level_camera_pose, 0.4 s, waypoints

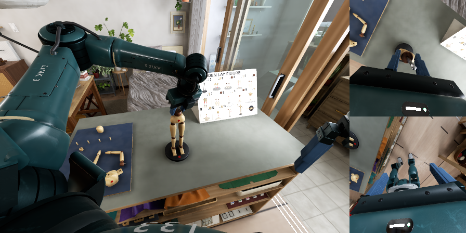R 268 207 99, 0 100 0, 85 0 -52, 110. L 11 314 436, -21 91 37, 87 0 50, 38. Base. Head 31 38. Camera 570, 0 62 78, 100 0 0
R567552275500600500585500448110 L503579359479591537587500550038 B500500500 E500500

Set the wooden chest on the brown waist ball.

L502554360480591536588500548038
